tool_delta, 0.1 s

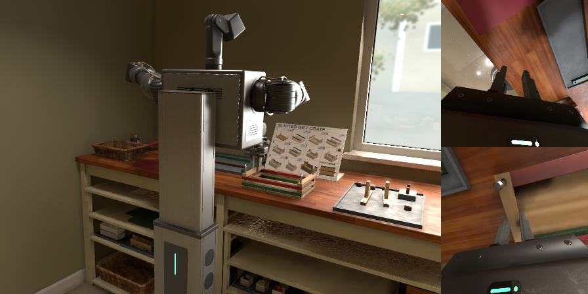R 190 443 1707, 0 100 0, 85 0 -53, 21. L -215 304 1881, 0 100 0, 97 0 23, 33. Base. Camera 515, 1 19 98, 100 -3 0

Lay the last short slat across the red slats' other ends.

R501501504500500500479 L501501500500500500500 B500500500
